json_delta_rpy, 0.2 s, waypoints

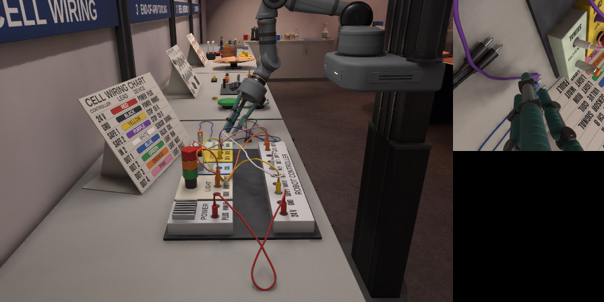R 480 -95 53, 50 40 -77, -22 92 33, 28. Base. Camera 458 1173 475, 3 -93 -37, -100 -2 -2

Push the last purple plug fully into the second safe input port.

{"arm": {"position": {"x": 5.4, "y": 4.2, "z": -3.7}, "rotation": {"roll": 1.4, "pitch": -1.8, "yaw": 0.5}}}
